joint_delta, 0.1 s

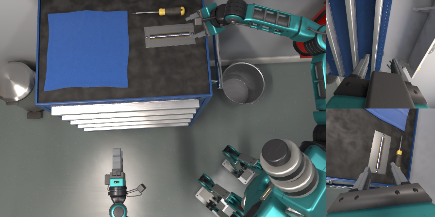R joints 104 45 -94 75 -86 65 -42, 639 -249 254, 50 22 -84, 84 -34 42, 56. L joints 12 53 -14 94 132 -35 9, 545 276 142, 70 -71 -7, 2 -9 100, 64. Torso joints 181. Camera 383 209 1284, 13 -15 -98, -74 -67 0

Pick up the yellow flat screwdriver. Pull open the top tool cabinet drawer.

R459481512407518438546496 L535426436496451563508496
